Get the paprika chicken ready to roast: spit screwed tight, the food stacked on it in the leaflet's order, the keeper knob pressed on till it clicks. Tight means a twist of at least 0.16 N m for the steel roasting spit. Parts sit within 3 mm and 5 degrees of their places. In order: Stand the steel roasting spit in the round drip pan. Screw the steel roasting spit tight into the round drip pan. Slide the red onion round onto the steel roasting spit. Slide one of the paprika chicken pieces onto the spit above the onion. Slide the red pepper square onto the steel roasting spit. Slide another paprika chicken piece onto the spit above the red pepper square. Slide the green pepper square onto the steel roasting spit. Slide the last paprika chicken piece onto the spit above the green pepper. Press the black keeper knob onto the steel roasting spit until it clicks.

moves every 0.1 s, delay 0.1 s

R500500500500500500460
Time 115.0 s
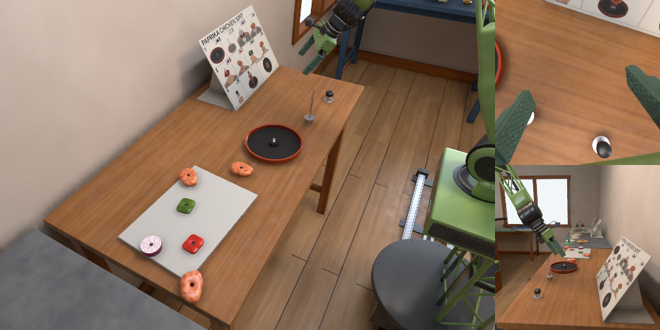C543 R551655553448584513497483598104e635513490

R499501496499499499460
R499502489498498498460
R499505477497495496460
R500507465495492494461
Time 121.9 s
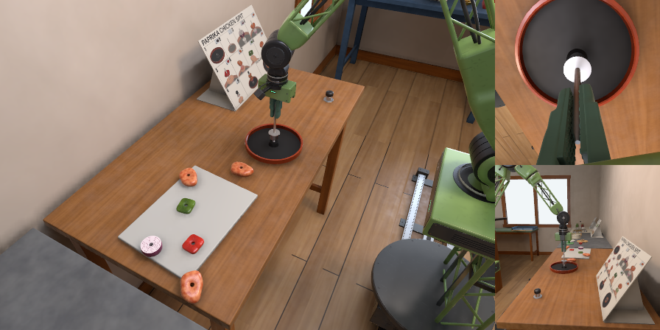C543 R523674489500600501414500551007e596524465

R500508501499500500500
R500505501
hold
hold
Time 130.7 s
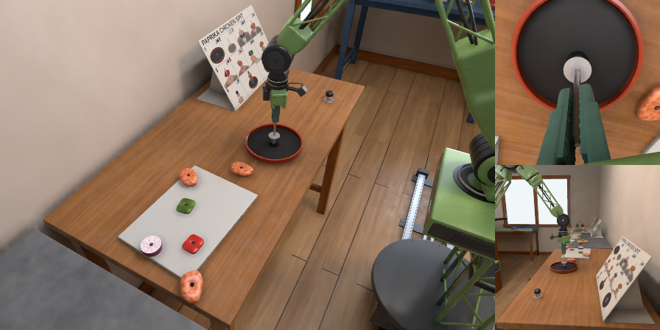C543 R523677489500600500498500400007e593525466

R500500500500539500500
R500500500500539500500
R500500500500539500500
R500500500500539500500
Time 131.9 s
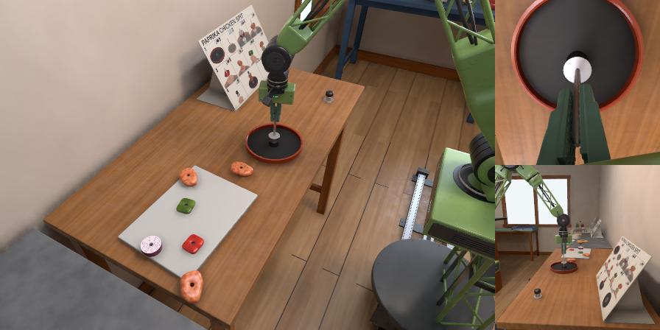C543 R523677489500600500404500526007e593525466

R500501500500539500500
R500501500500539500500
R500501500500539500500
R500501500500539500500
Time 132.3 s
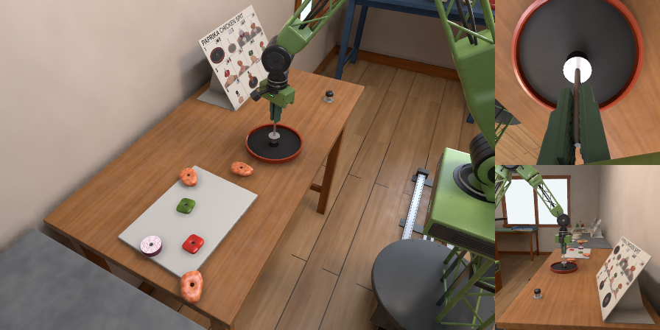C543 R523677489500600500436500577007e593525466

R500501500500539500500
R500501500500539500500
R500501500500537500500
R500501500500524500500
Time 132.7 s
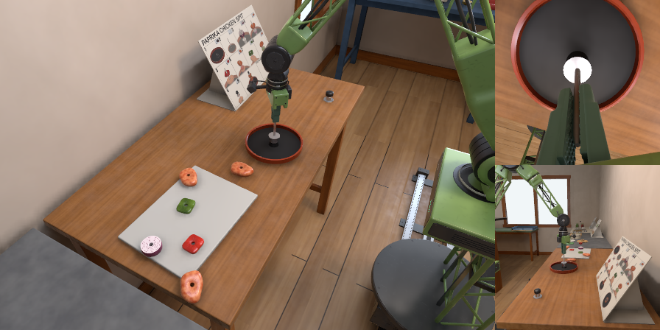C543 R523677489500600500491500600007e593525466

R500500500500510500515
R500500500500503500513
hold
hold
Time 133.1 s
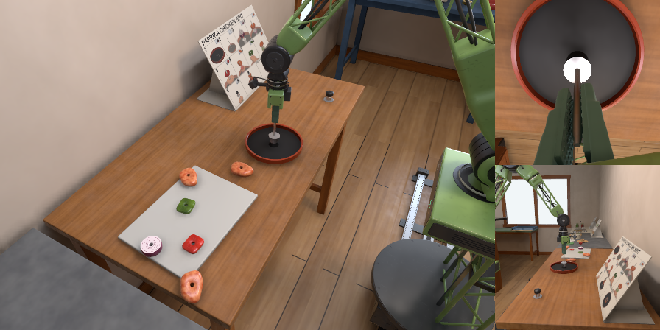C543 R523677489500600500515500599015e593525466

hold
hold
R500500500500483500500
R500500500500467501500
R500500500500462501500
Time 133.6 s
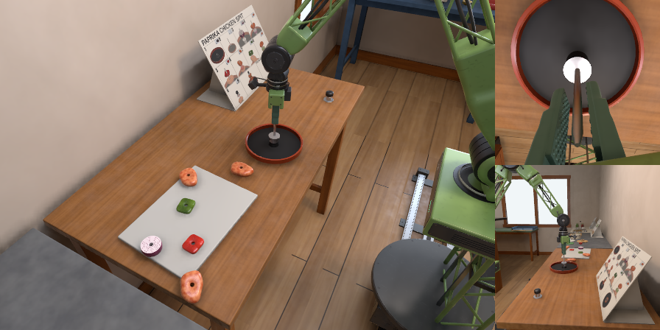C543 R523677489500600500504500600020e593525466

R500500500500461500500
R500501500500461500500
R500500500500461500500
R500500500500461500500
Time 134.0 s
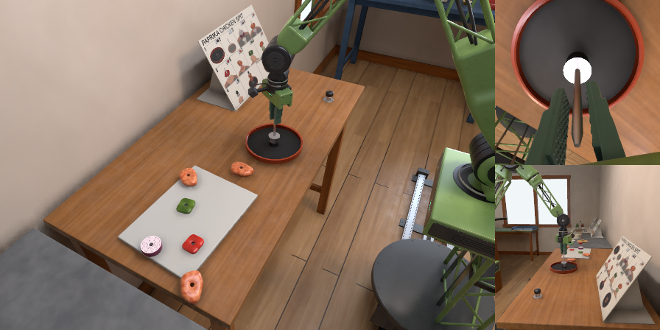C543 R523678489499600500447500585020e593525467

R500500500500461500500
R500500500500461500500
R500500500500461500500
R500500500500461500500
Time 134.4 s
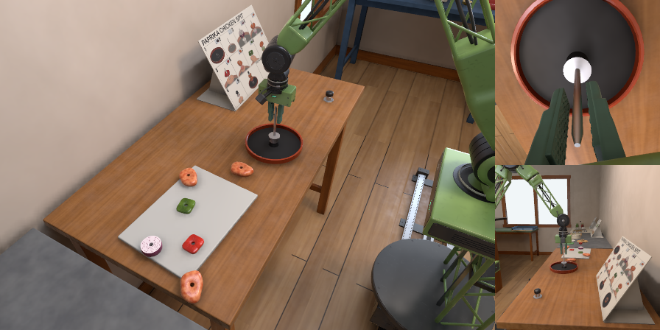C543 R523678489500600500408500539020e593525467

R500500500500461500500
R500500500500461500500
R500500500500461500500
R500500500500461500500
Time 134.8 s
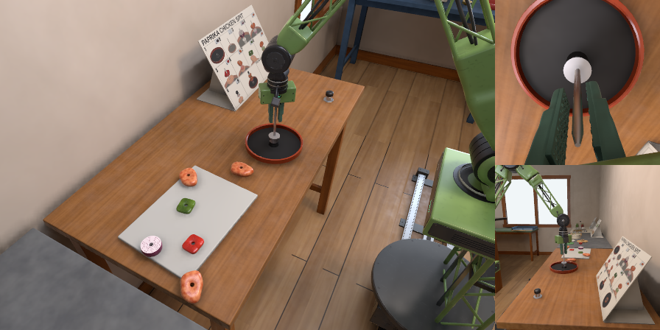C543 R523678489500600500402500480020e593525467

R500500500500461500500
R500500500500461500500
R500500500500461500500
R500500500500461500500
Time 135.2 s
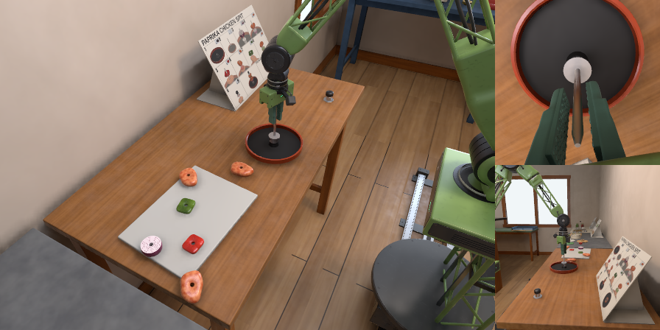C543 R523678489500600500431500427020e593525467

R500500500500461501500
R500500500500461501500
R500500500500461500500
R500500500501461500500
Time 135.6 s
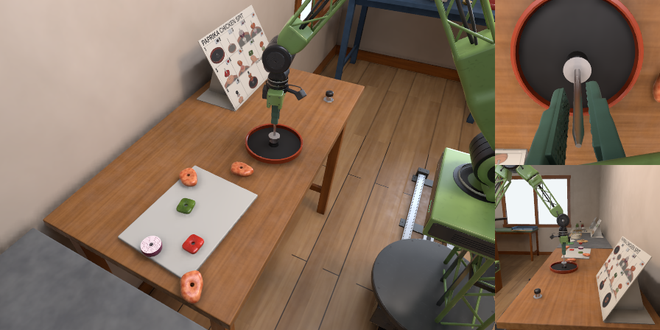C543 R523677489499600499485499401020e593525467

R500500500501461500500
R500500500500461500500
R500501501500461500500
R500500500500461500500
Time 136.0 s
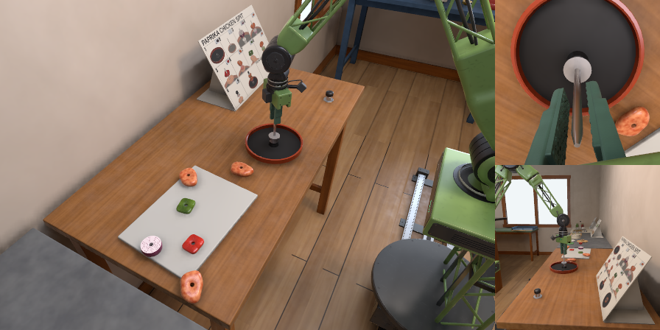C543 R523678489500600500544500410020e593525466

R500499499500462500500
R500500500500462500500
R500500500500461500500
R500500500500461500500
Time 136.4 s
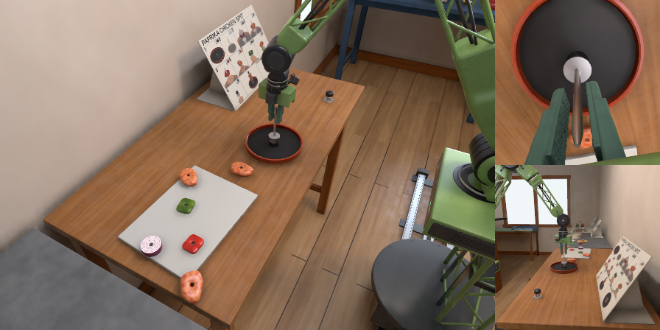C543 R523677489500600500587500451020e593525467

R500500500500461500500
R500500500500461500500
R500500500500461500500
R500500500500461500500
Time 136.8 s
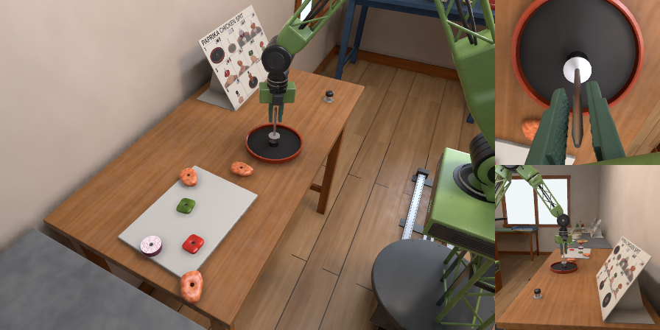C543 R523678489500600500600500510020e593526467

R500500500500461501500
R499500500500461501500
R500500500500461500500
R500500500500463500500
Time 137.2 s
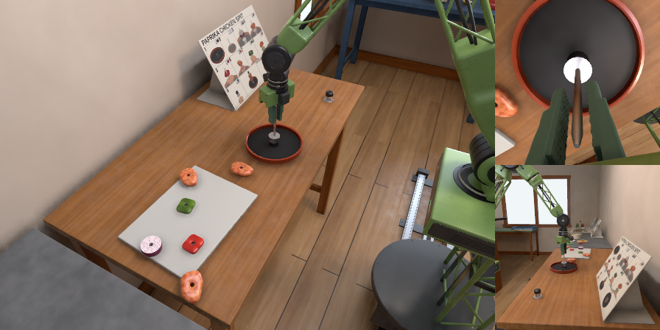C543 R523677489499600500576501565020e593525467

R500500500500476500500
R500500500500490500500
R500501500500497500500
hold
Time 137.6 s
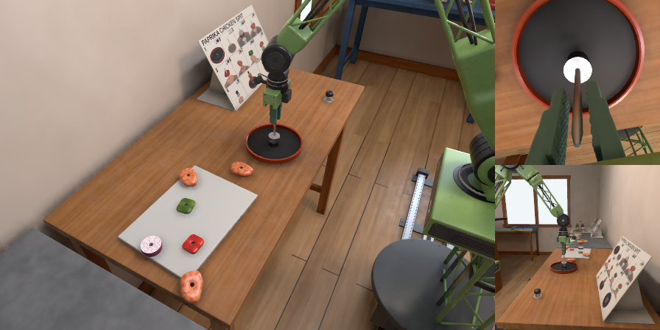C543 R523678489500600499547501588020e593526467

hold
R500500500500500500480
hold
hold
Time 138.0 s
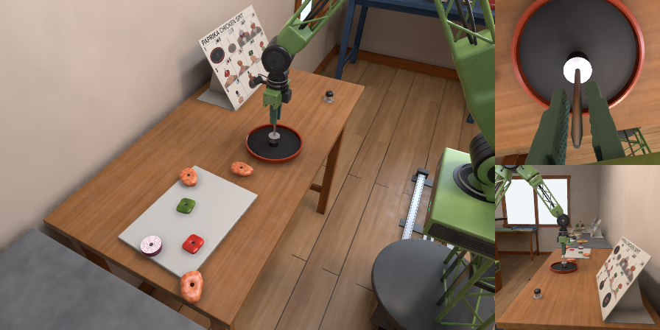C543 R523678489500600499546501589019e593525467

hold
hold
hold
R500500500500503500500
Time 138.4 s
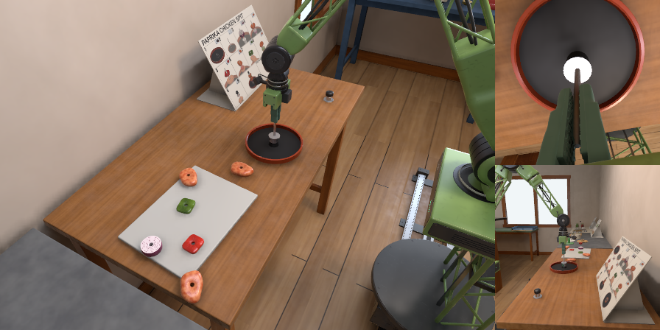C543 R523678489500600500546500589007e593525467

R500500500500517500500
R500500500500532500500
R500500501500538500500
R500500501500539500500
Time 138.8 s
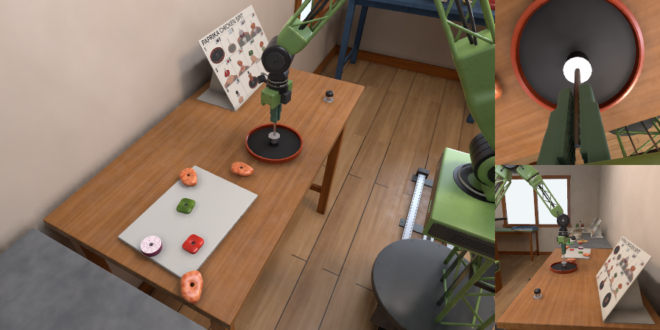C543 R523678489500600500567500574007e593525466

R500500500500539500500
R500500500500539500500
R500500500500539500500
R500500501500539500500
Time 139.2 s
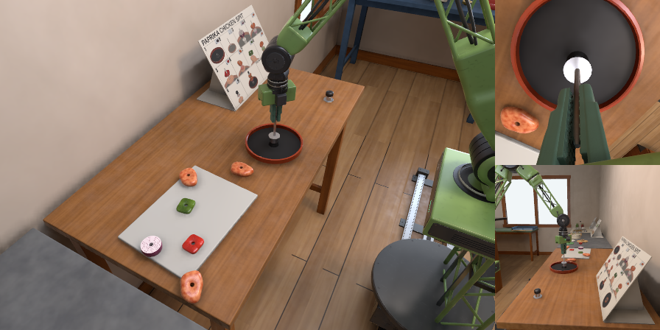C543 R523678489500600500597500522007e593525466

R500500501500539500500
R500500500500539500500
R500500500500539500500
R500500500500539500500
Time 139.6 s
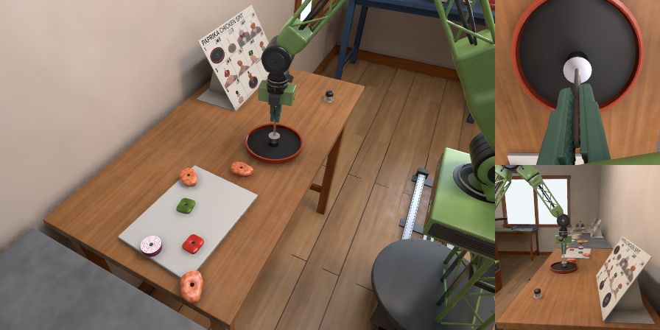C543 R523678489500600500593500463007e593526466

R500500501500539500500
R500500501500539500500
R500500500500539500500
R500500500500539500500
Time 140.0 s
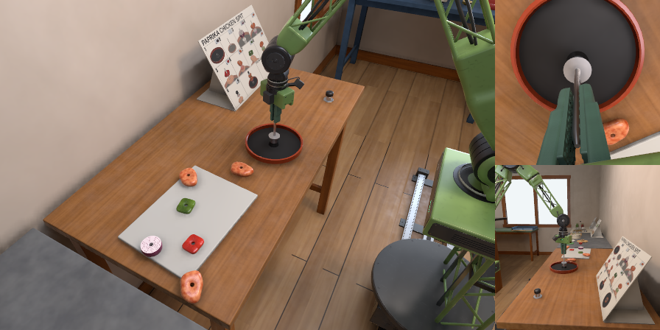C543 R523678489500600500555500417007e593526466

R500500500500539500500
R500500500500539500500
R500500500500539500500
R500500500500539500500
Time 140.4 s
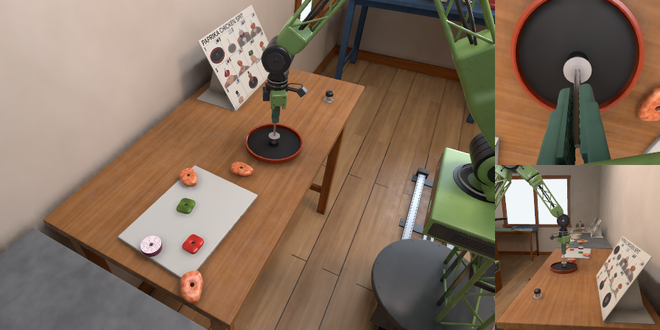C543 R523678489500600500498500400007e593526466

R500500500500539500500
R500500500500539500500
R500500500500539500500
R500500500500539500500
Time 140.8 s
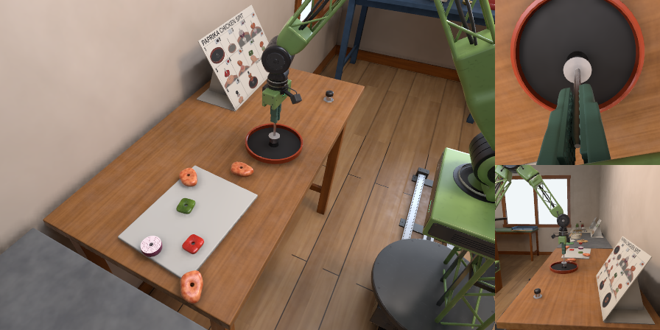C543 R523678489500600500441500419007e593526466

R500500500500539500500
R500500500500539500500
R500500500500539500500
R500500500500539500500
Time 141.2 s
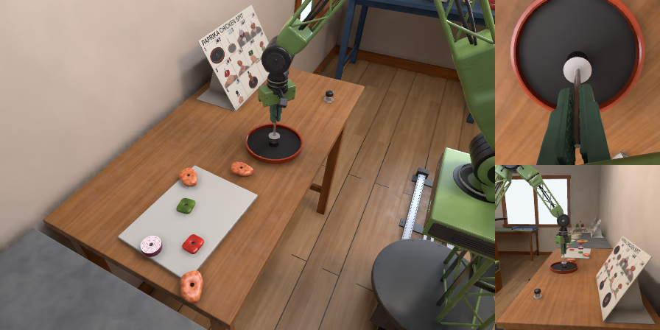C543 R523678489500600500406500467007e593526466

R500500500500539500500
R500500500500539500500
R500500500500539500500
R500500500500539500500
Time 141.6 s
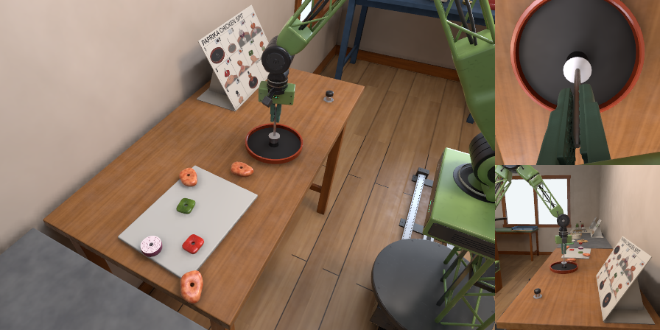C543 R523678489500600500404500527007e593526466

R500500500500539500500
R500500500500539500500
R500500500500539500500
R500500500500539500500
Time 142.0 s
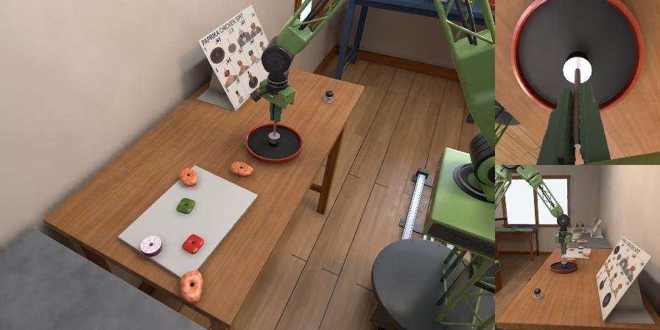C543 R523678489500600500436500577007e593526466

R500500500500539500500
R500500500500539500500
R500500500500537500500
R500500500500524500500
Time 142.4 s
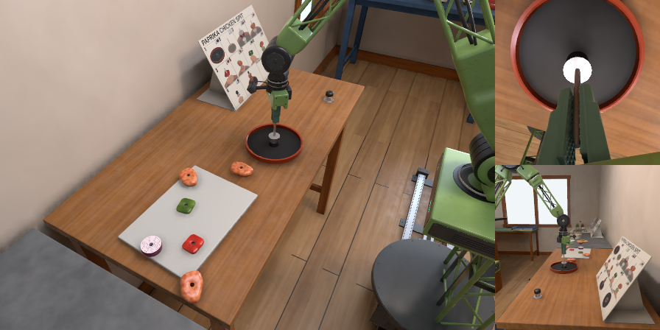C543 R523678489500600500491500600007e593526467

R500500500500510500514
R500500500500504500513
hold
hold
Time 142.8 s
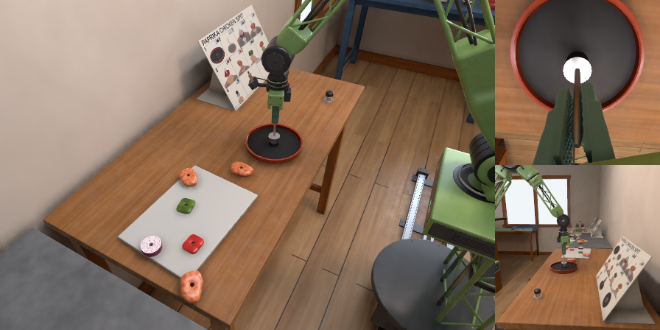C543 R523678489500600500515500599017e593526467

hold
hold
R500500500500483500500
R500500500500466500500
R500500500500461500500
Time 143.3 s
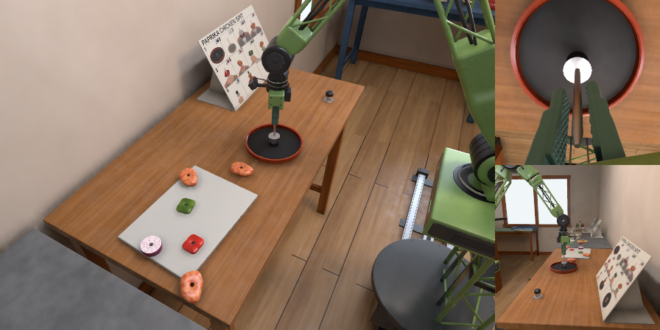C543 R523678489500600500504500600020e593526467

R500500500500461500500
R500500500500461500500
R500500500500461500500
R500500500500461500500
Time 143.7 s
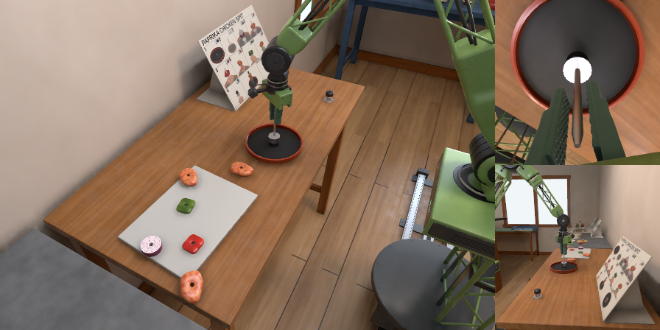C543 R523678489500600500447500585020e593526466

R500500500500461500500
R500500500500461500500
R500500500500461500500
R500500500500461500500
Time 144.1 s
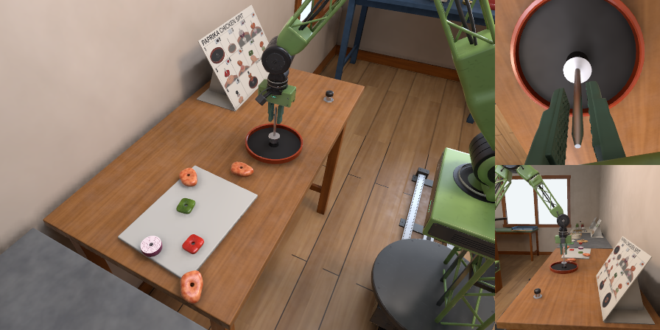C543 R523678489500600500408500539020e593526466

R500500500500461500500
R500500500500461500500
R500500500500461500500
R500500500500461500500
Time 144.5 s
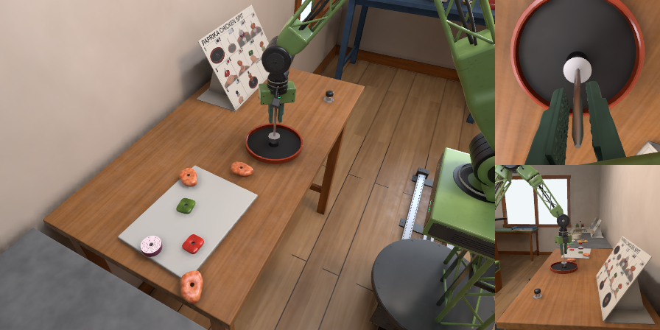C543 R523678489500600500402500479020e593526466

R500500500500461500500
R500500500500461500500
R500500500500461500500
R500500500500461500500
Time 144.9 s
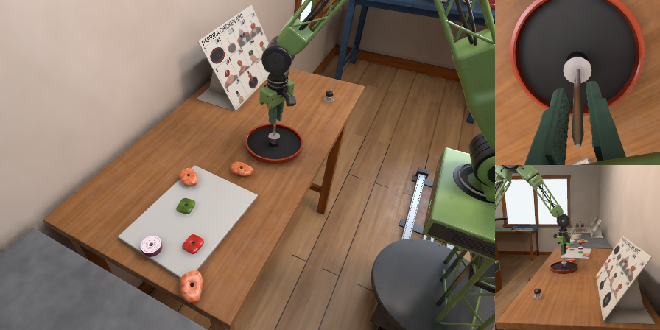C543 R523678489500600500432500427020e593526466

R500500500500461500500
R500500500500461500500
R500500500500462500500
R500500500500462500500
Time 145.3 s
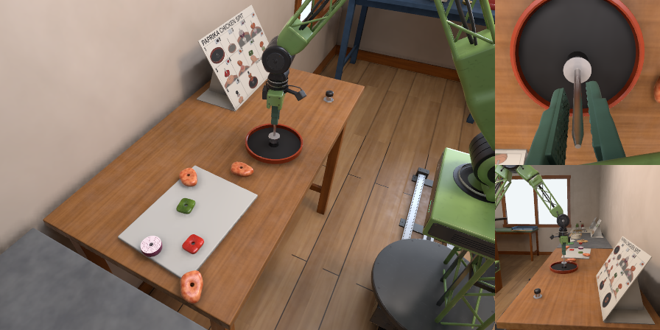C543 R523678489500600500485500401020e593526467

R500500500500461500500
R500500500500461500500
R500500500500461500500
R500500500500461500500
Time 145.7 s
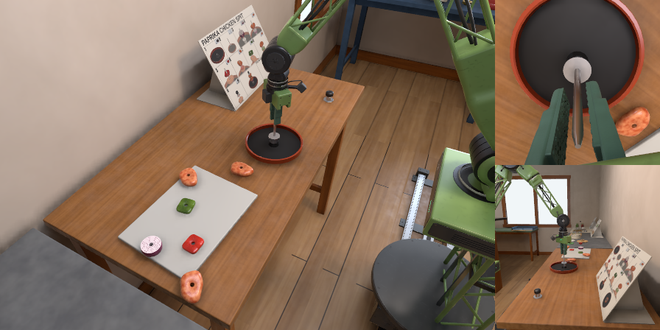C543 R523678489500600500544500410020e593526467

R500500500500461500500
R500500500500461500500
R500500500500461500500
R500500500500461501500
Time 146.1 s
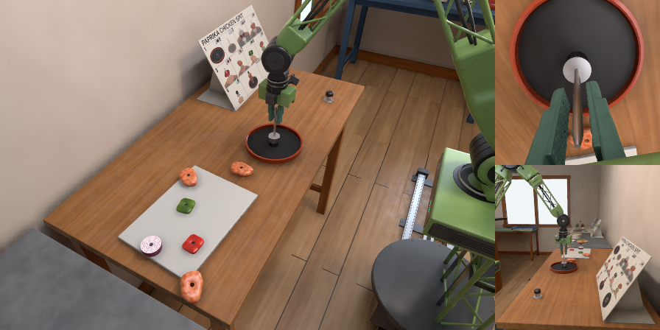C543 R523678489500600499587500451020e593526467

R500500500500461501500
R500500500501461500500
R499500500501461500500
R500500500500461500500
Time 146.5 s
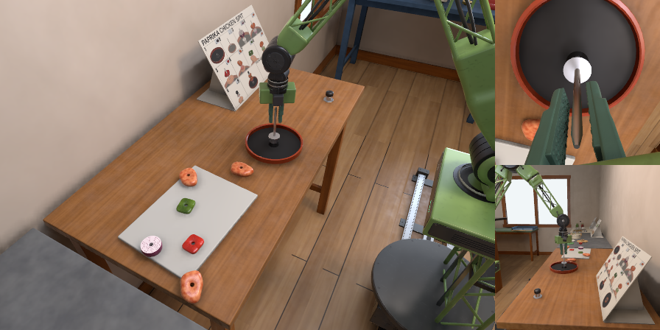C543 R523678489500600500600500510020e593526467

R500500501500461500500
R500500500500461500500
R500500500500461500500
R500500500500464500500
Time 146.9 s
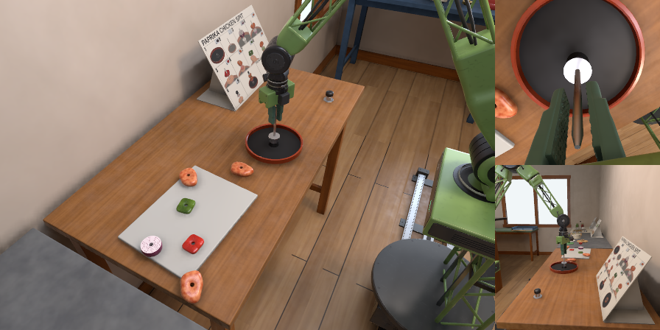C543 R523678489500600500576500565020e593526467

R500500500500476500500
R500500500500489500500
hold
hold
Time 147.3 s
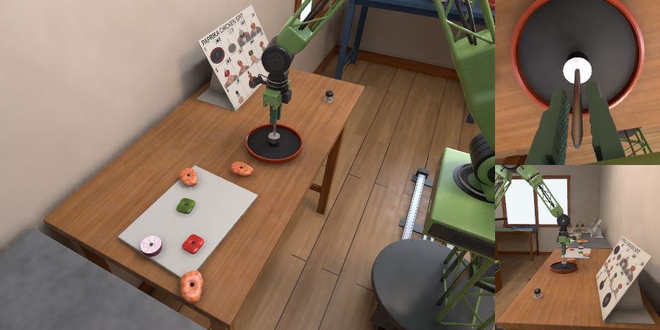C543 R523678489500600500546500589020e593526467

R500500500500500500480
hold
hold
hold
